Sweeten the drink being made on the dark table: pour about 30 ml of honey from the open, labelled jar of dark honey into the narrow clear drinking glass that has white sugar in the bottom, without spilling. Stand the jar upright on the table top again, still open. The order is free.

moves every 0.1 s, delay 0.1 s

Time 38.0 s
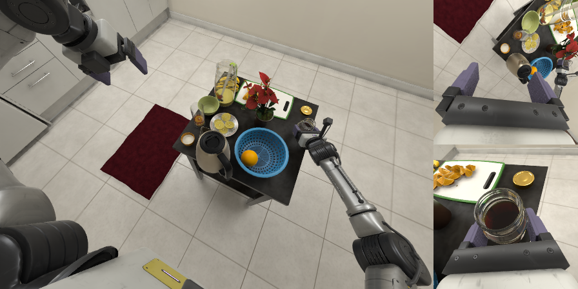C566 R602661344503545589600500497070e604616225 L442572332517596524597479514094e364561296

hold
hold
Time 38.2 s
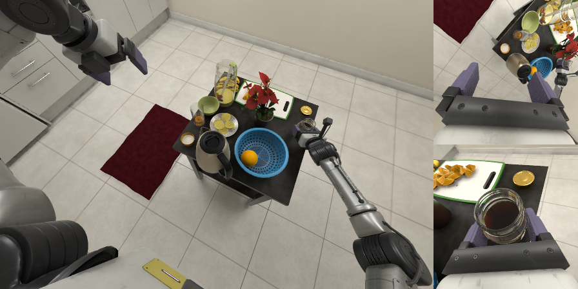C566 R602661344503545589600500497070e604616225 L442572332517596524597479514094e364561295

hold
hold
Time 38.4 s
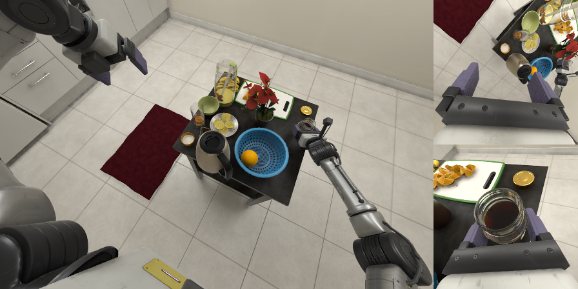C566 R602661344503545589600500497070e604616225 L442572332517596524597479514094e364561296

R500501500500500500524
hold
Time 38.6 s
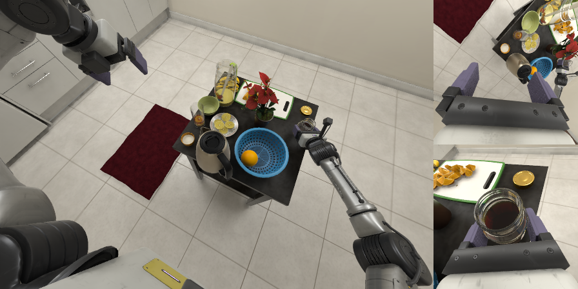C566 R602661344503545589600500497070e604616225 L442572332517596524597479514094e364561296

hold
hold
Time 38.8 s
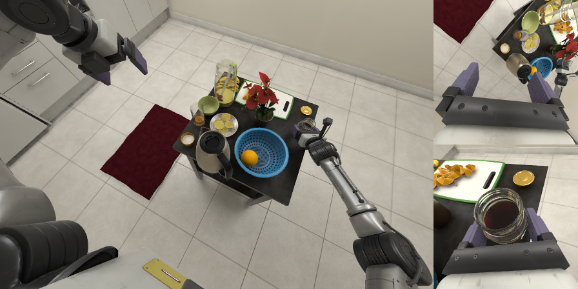C566 R602662344503546589600500497082e604616225 L442572332517596524597479514094e364561296

hold
hold
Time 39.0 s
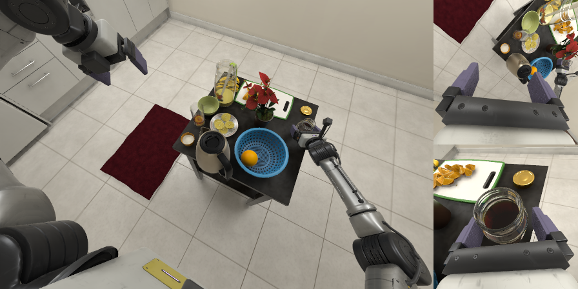C566 R602662344503545589600500497094e604616225 L442572332517596524597479514094e364561295

R500499499
R500497495
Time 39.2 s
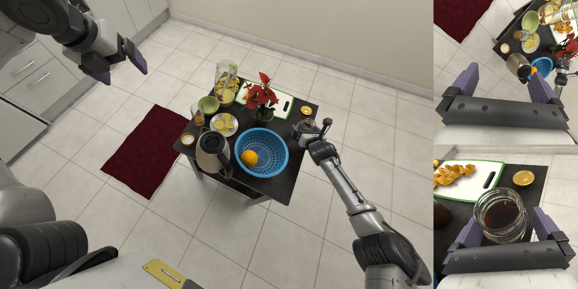C566 R602661344503545589600500497094e604616225 L442572332517596524597479514094e364561295

R500495489
R500492482
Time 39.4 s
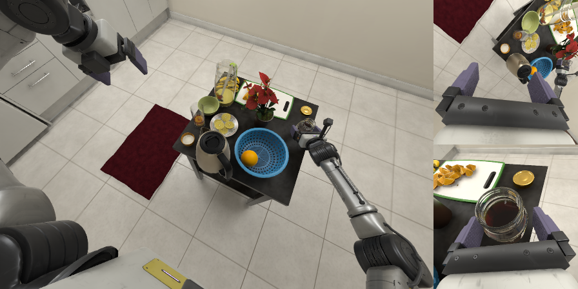C566 R602661342503545589600500497094e605616223 L442572332517596524597479514094e364561295

R500488476
R499481471
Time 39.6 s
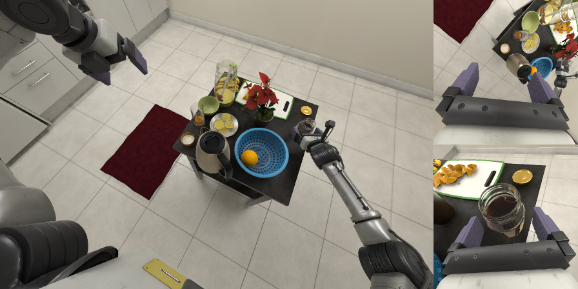C566 R602658337503545589600500497094e608617218 L442572332517596524597479514094e364561295

R499474468
R499467468e519492467
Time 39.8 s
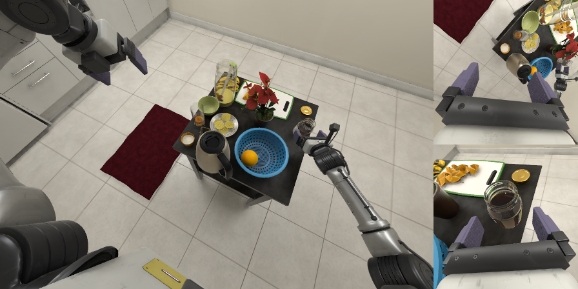C566 R601653331503545589600500497094e612616211 L442572332517596524597479514094e364561295

R499462471
R498462475
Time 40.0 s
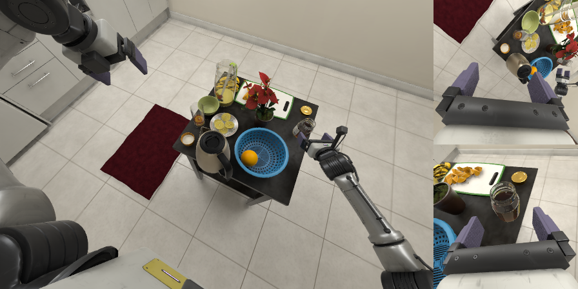C566 R601646325503546589600500497094e616614204 L442572332517596524597479514094e364561296

R498464479
R498468482
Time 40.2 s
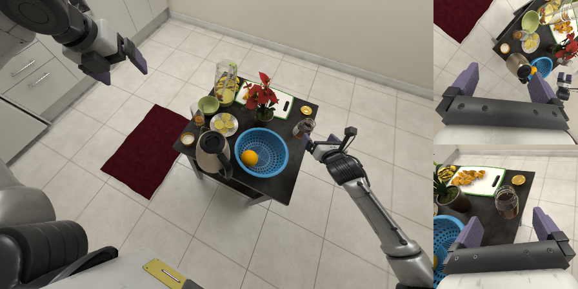C566 R601638320503545589600500497094e619610200 L442572332517596524597479514094e364561296

R498473486
R498481490
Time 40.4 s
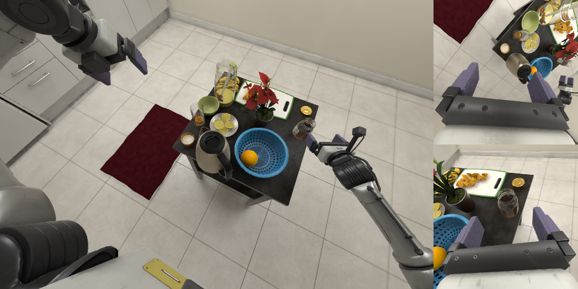C566 R600631316503545589600500497094e621607197 L442572331517596524597479514094e364561295

R499488493
R499494496
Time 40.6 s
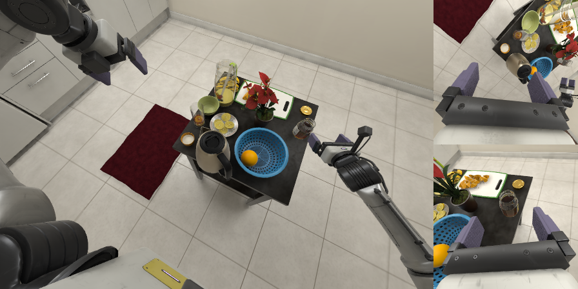C566 R600630315503545589600500497094e622606196 L442572332517596524597479514094e364561296

hold
hold
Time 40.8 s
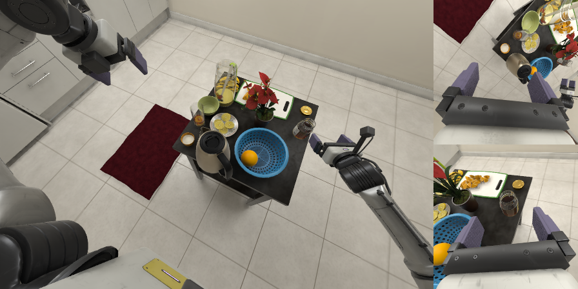C566 R600629315503545589600500497094e622605195 L442572332517596524597479514094e364561295

hold
hold
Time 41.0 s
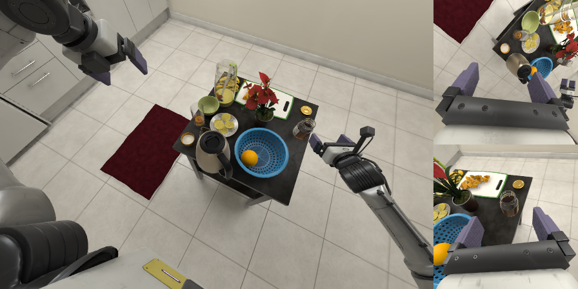C566 R600629315503545589600500497094e622605195 L442572332517596524597479514094e364561295

hold
hold
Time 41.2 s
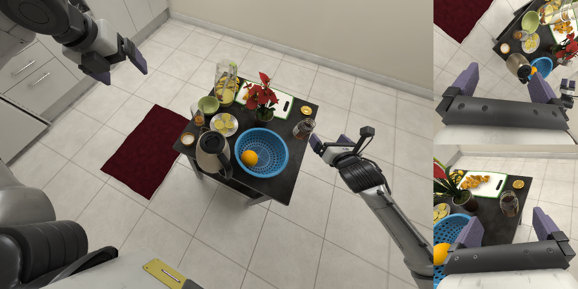C566 R600629315503545589600500497094e622605195 L442572332517596524597479514094e364561295

hold
hold
